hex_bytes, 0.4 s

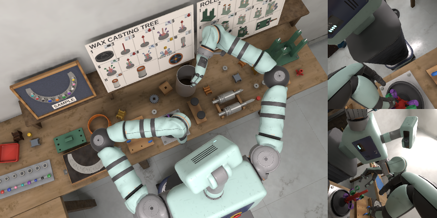R 117 1103 444, -39 86 -32, -18 -42 -89, 17, tips 13 19 104, 13 60 106, 5 37 62. L 45 1211 251, -29 84 46, -58 -54 61, 18, tips 13 -19 104, 13 -61 106, 5 -37 62. Base. Camera 1337, 0 96 28, 100 0 0

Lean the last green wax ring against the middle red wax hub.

7F4800806800800800C78800800800800800800800800800B3CA8F8F9AE3A9A2F4C84800800800800800800800800800800800800
